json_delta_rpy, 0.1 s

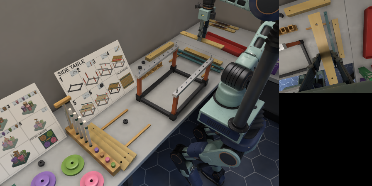R 381 -307 215, 0 -1 -100, 0 -100 1, 40. Base. Camera -172 908 880, 49 -55 -67, -75 -67 0

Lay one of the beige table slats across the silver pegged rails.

{"arm": {"position": {"x": -2.7, "y": 21.4, "z": 8.8}, "rotation": {"roll": -0.2, "pitch": 0.1, "yaw": 0.5}, "grip": 0.22}}
